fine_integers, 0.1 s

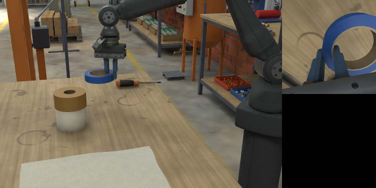R 371 -514 110, 0 0 -100, 37 -93 0, 18. Camera 1372 234 515, -79 -49 -36, -52 85 0
37127,-51424,10969,30854,5875,-52,1776

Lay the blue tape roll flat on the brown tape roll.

41764,-50544,13131,31183,4328,26,0
